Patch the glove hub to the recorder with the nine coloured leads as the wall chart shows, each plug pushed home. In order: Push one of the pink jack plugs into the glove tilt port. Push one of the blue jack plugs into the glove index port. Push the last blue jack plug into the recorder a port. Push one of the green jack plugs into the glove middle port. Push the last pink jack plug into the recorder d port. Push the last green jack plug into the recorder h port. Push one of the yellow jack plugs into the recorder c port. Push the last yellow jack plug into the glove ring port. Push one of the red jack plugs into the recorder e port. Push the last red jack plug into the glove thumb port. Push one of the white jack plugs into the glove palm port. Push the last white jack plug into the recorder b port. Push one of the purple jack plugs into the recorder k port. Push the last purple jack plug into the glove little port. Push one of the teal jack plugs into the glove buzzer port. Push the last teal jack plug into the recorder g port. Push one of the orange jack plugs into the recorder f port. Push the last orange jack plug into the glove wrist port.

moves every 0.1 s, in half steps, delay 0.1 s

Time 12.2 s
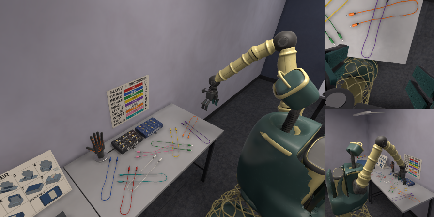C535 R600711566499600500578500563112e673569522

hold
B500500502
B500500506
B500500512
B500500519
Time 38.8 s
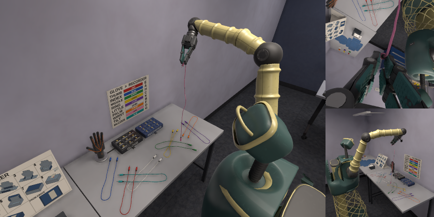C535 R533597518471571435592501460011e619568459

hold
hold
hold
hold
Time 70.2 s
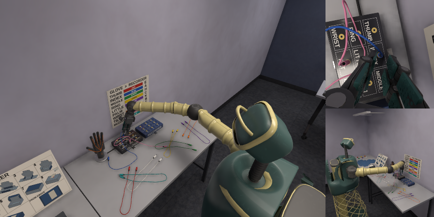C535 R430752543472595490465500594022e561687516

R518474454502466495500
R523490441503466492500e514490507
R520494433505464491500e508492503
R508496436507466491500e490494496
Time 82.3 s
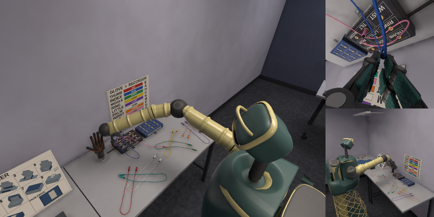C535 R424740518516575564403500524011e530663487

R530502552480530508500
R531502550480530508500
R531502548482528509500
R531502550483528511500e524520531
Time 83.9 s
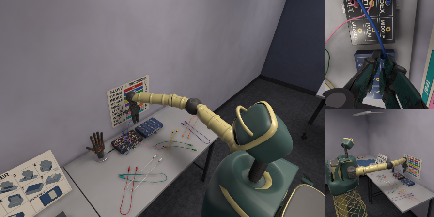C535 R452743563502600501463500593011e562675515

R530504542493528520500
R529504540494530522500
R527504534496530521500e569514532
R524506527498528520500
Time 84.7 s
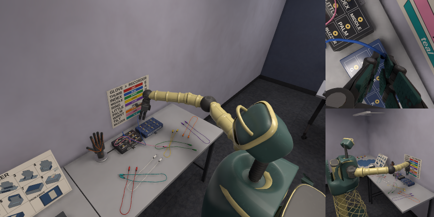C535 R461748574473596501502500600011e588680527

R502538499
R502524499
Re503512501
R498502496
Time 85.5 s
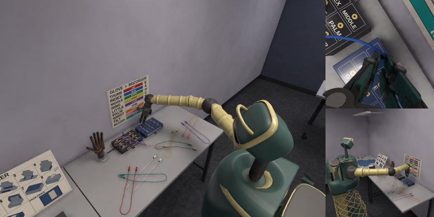C535 R461755574470595501504500600011e588684528

R497520499
R498526501
R498524501
R499514498
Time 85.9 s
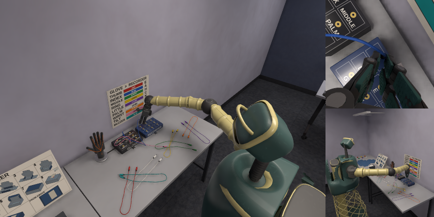C535 R461760575470595501504500600011e587686527

hold
hold
R500502500
R502506499
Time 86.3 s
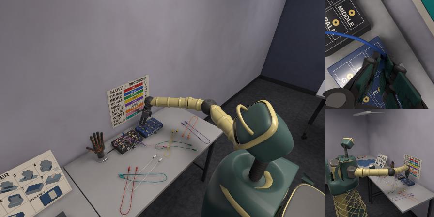C535 R461761575470595501504500600011e587686527

R501508497
R499508498
R499508498
R500510500
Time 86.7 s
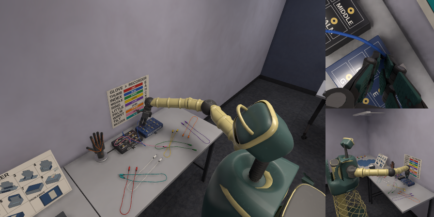C535 R461763574470595501504500600011e587687527

R500508500
R500508500500502500500
hold
hold
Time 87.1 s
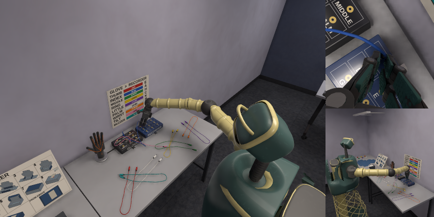C535 R461764574470595501505500600011e587688527

hold
R500508500
R500516500
R500520500e502518499
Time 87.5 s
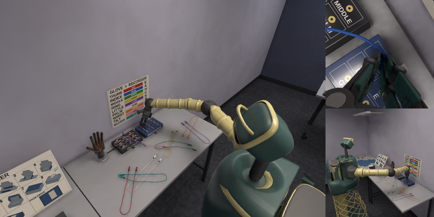C535 R461765574469595501505500600011e587688527

R499522498e496518500
R499522498
R498518501
hold
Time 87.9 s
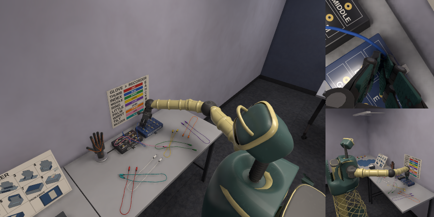C535 R461767574469595501505500600011e588690527

hold
R499508498
R499500498
hold
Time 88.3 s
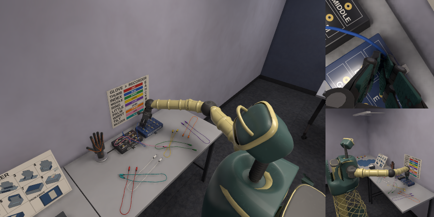C535 R461767574470595501505500600011e588689527

R497498499
hold
hold
R499500498500500500514
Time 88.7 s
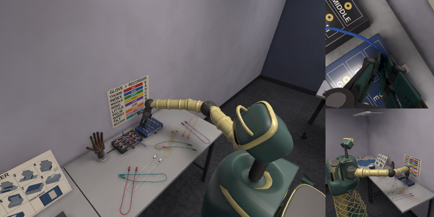C535 R461767574470595501505500600011e587689527

R499500498500500500511
hold
R500498500
R500492500
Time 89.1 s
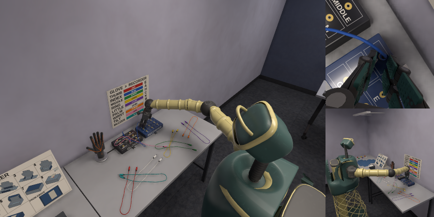C535 R461767574470595501505500600022e587689527

R500482500
R500462500
R499440498e508474503
R499426498e505466502
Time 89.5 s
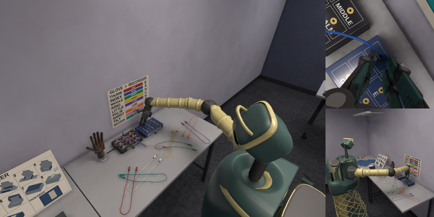C535 R461757574470595501505500600022e588685527

R500426500500500496500e499466498
R507436495500502489512
R519456488498504479500
R535472481498504473500
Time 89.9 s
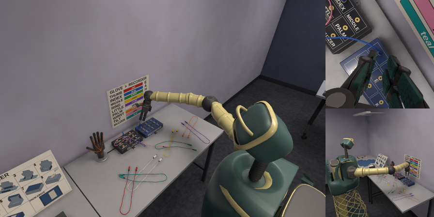C535 R464745573478598501507500600033e587677527

R551484472497504471500
R568492466498504468500e516474502
R581492460497506467500e526474505
R586494456495506467500e533476506
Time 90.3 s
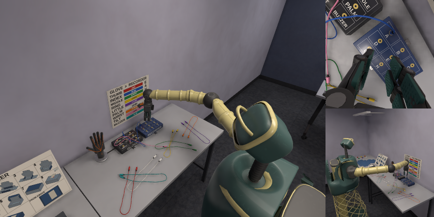C535 R478743566500600500511500599034e590670527

R586492456495504467500e530476505
R588496455493504466500e528480504
R584494457493506468500e523480503
R586494456493506468516e523482503
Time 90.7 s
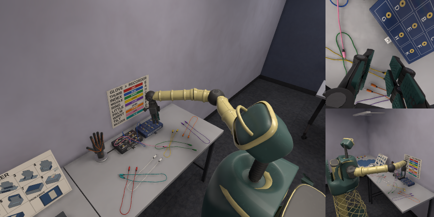C535 R497741557523597497514500599034e598665529

R586494456493506468500e523486503
R584494457493506466500e519476499
R584496457493506466500e507448491
R584496457493506466500e499426483
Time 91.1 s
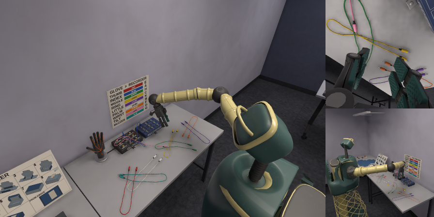C535 R515741547545589491519500598050e603658528

R584494457493506468500e489420479
R584496457492506469500e485420474
R585500459492506469500e476424469
R585510459492506469500e472442473
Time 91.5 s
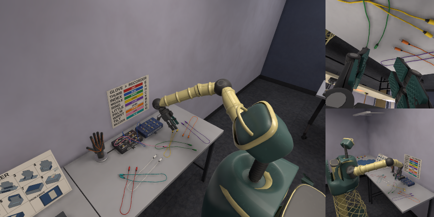C535 R534741538563576485523500597050e601640523

R583524459492506469500e467464479
R579542461492504469500e472492490
R575556462492504471500e474518500
R570564465490506471500e455520495
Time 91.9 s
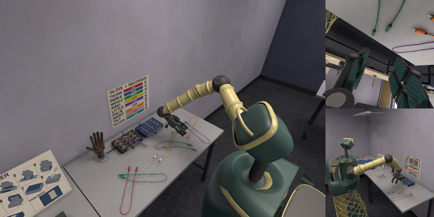C535 R552749530578559479526500596050e595637520

R562568468490506471500e445532497
R548566474493504473500e455552506
R535564481493504477500e455558506
R520552492494504485500e450538495
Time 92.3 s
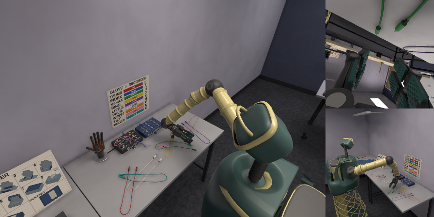C535 R563764524587541472530501595050e585647520

R508534494497502493500e457518490
R501516497e475504491
Re492500497
hold
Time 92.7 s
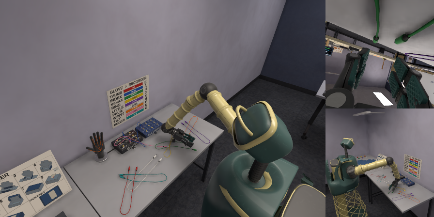C535 R564769524588537471531501595050e578649519

R500500500
hold
hold
hold
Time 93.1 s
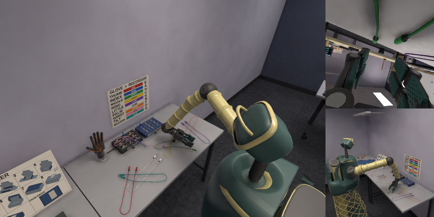C535 R564769524588538471531501595050e578649519

R499500498
hold
hold
hold
R503504492502500499484
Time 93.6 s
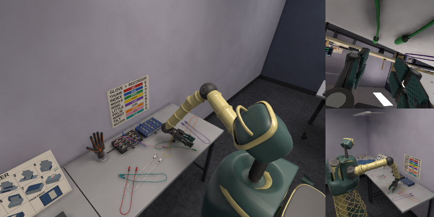C535 R564769524588538471531501595050e578649519

R507510484502502499500
R506514482500504500500
R507514484500504500500
R507514484500504500500
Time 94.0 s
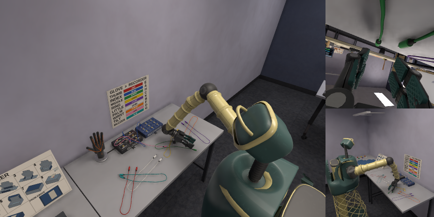C535 R565771521588537469533500594050e578650519

R508514484500504500500
R513516484
R514516488
R508514494e509512507
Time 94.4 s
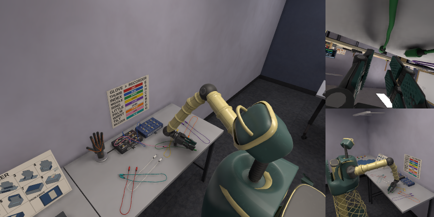C535 R568775517587537468535500594034e578652519

R503510497e507512506
R502506499e501506502
hold
hold
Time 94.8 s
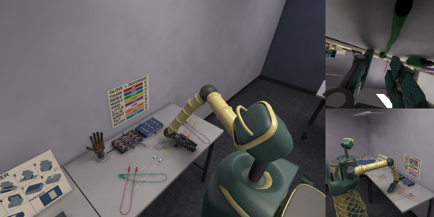C535 R568777517587537468535500594034e579654520

R499502498
R499504498
hold
hold
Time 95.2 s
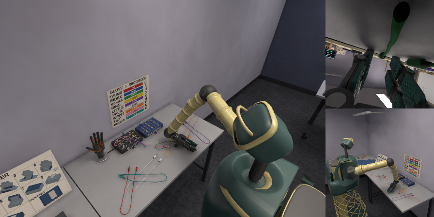C535 R568777517587537468535500594034e579654520

hold
R500502500500500500490
R500502500500500500490
R499502498501500502490
R502502499501500502490
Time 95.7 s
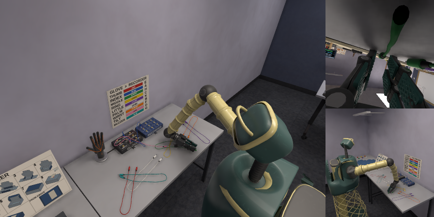C535 R568777517587537468535500594024e579654520

R500502500500500500490
R500502500500500500484
hold
hold
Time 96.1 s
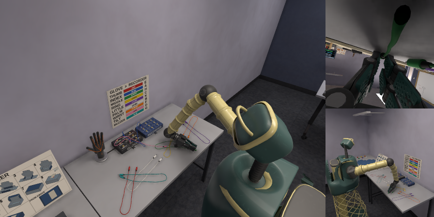C535 R568777517587537468535500594011e579654520

R500500500
R500486500
R500468500
R493444499
R482426499501500502500e518448491
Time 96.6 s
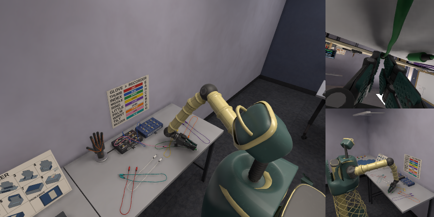C535 R568772517587538468535500594011e580648519

R458420502502498506500e514444486
R440424505502498510500
R429430506504496516500
R426432504508494520500
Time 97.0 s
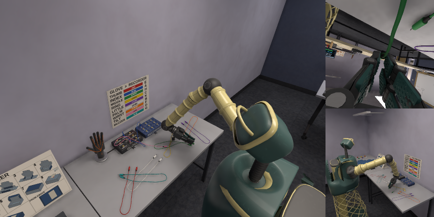C535 R558755518585544470533501594011e582636515

R428432504509492522500e508446477
R428432504507492523500e509454481
R427434506505494522500e507456480
R427434506505494522500e504460479
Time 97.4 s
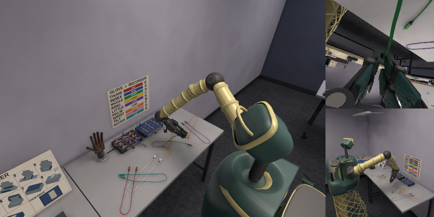C535 R542740519577559478527500596011e583624510

R428434504507494521500e506462478
R428434504507494523500
R429434506505492524500
R429434506505492524500
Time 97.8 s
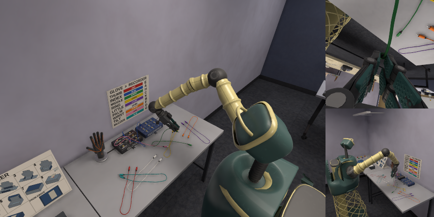C535 R524724520565574485522500598011e584616505

R429432506505494524500e507472484
R433432506505494524500e508476488
R438426506504492524500e511472485
R446420505503492523500e517470484
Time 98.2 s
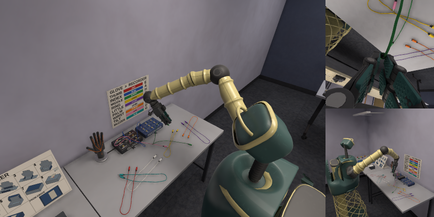C535 R509708521551585491516501599011e585610501

R458412504503494523500e528468484
R471408503504494524500e541464485
R484404502504494524500e551462488
R494402500503492523500e558464489
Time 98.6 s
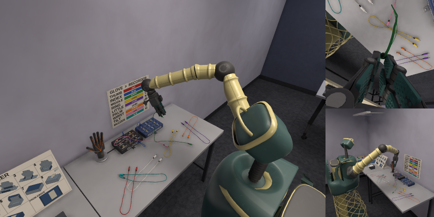C535 R502687522535593496511500599011e594602498

R500402500503492523500e563468489
R503400501501494523500e565470489
R503400501501494523500e561474490
R505400502501494523500e559478491
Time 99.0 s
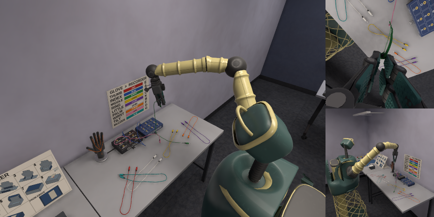C535 R502665522518598499505500600011e607595495

R504402500501492523500e557482492
R503402501501492523500e553486491
R503402501501494523500e547488494
R503402501499494524500
